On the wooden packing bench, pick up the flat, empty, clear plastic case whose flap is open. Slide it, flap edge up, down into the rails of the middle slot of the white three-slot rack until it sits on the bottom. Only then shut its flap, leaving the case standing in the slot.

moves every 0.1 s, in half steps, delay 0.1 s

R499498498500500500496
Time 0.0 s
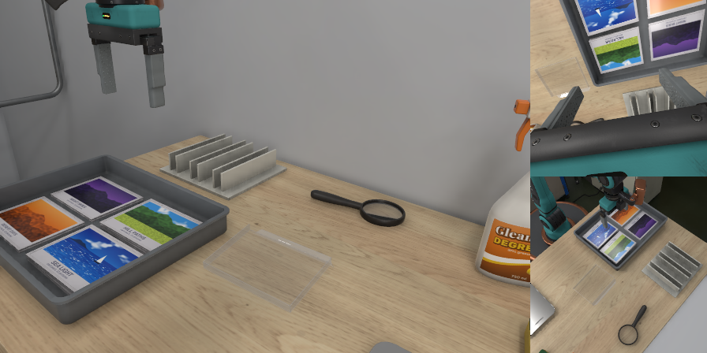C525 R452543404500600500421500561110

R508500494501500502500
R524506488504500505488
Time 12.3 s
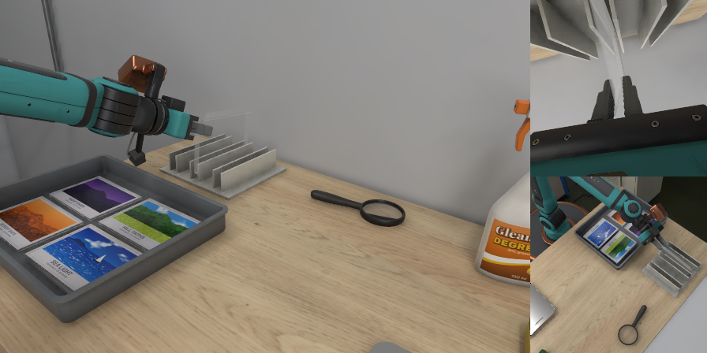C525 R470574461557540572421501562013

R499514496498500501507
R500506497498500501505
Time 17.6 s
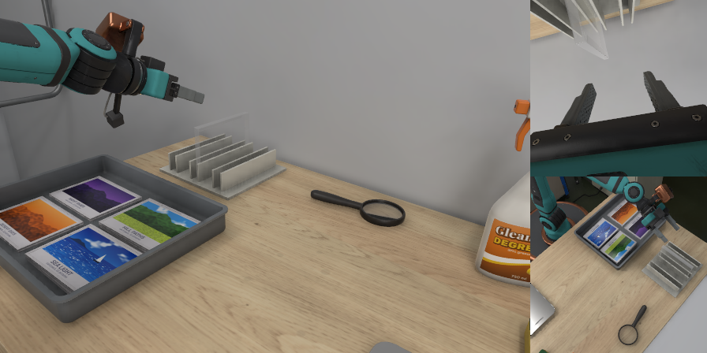C525 R461556464557540572421501562070

hold
hold
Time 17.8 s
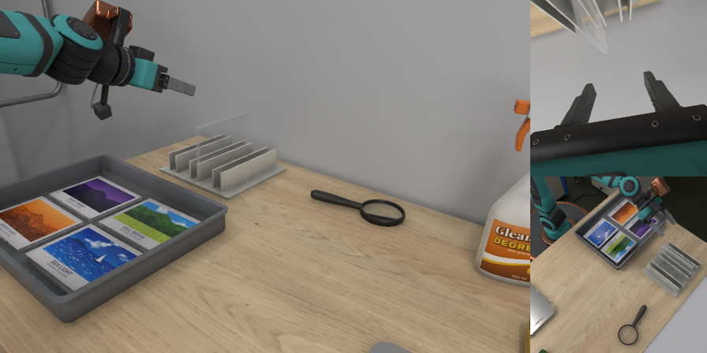C525 R457550459557540572421501562070

hold
hold
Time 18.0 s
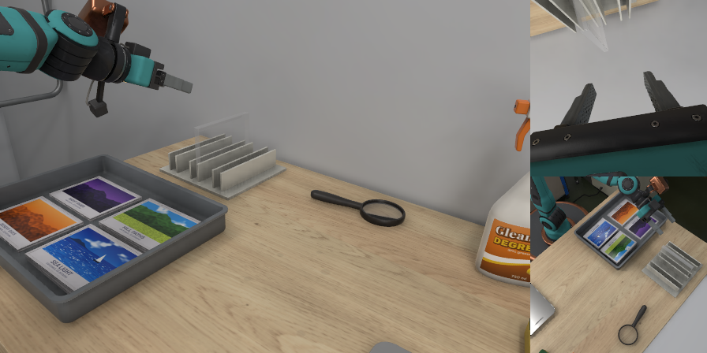C525 R456549458556541572421501562070

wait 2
R500496497
R499494496
hold
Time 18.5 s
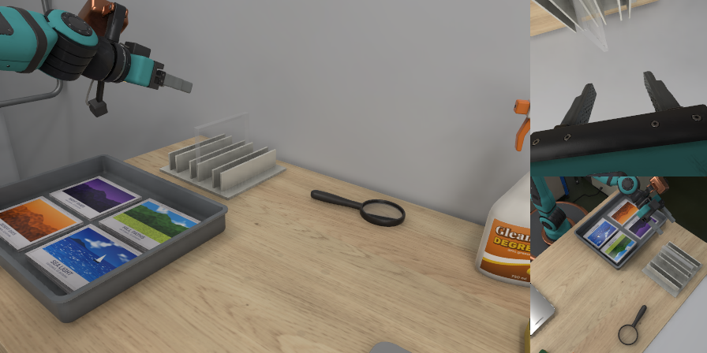C525 R456549458556541572421501562070

hold
hold
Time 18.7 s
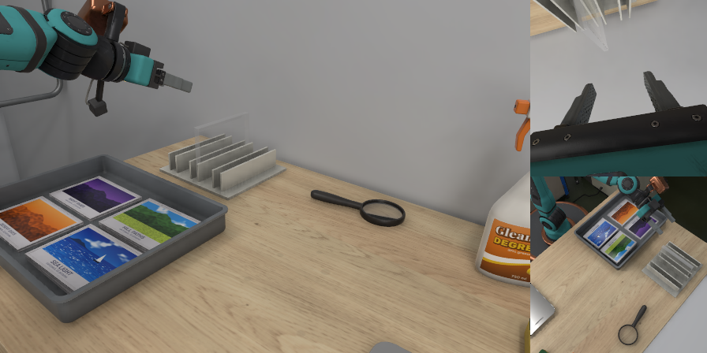C525 R456549458557541572421501562070

hold
hold
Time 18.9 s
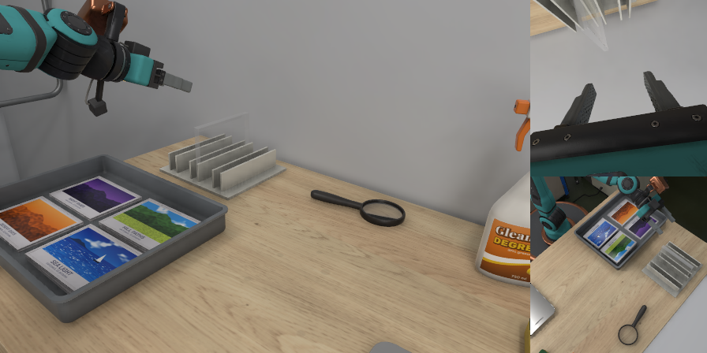C525 R456549458557541572421501562070

hold
hold
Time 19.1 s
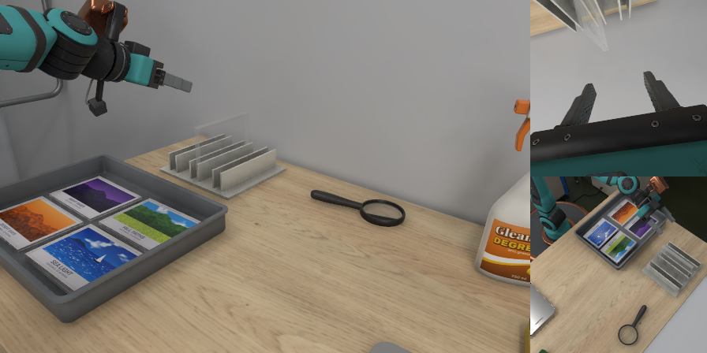C525 R456549458557541572421501562070

hold
hold
